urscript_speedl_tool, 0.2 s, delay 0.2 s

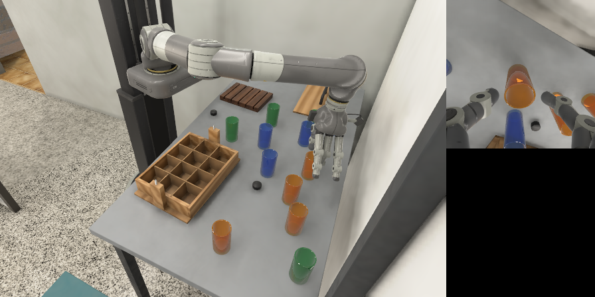R 309 632 700, -13 99 -6, -5 -7 -100, 66, tips 0 -46 176, 30 125 157, 0 43 178, -30 124 157. Base. Camera 741, 0 66 75, 100 0 0

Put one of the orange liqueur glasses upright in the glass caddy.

speedl(in_tool([-0.002, -0.003, 0.008, 0.00, 0.00, 0.00]), a=5)
rq_move(182)
set_thumb([0.000, 0.022, 0.000])
set_index([0.000, 0.000, 0.000])
set_middle([0.000, -0.004, 0.000])
set_ring([0.000, 0.000, 0.000])
set_base([0.000, 0.000, 0.00])
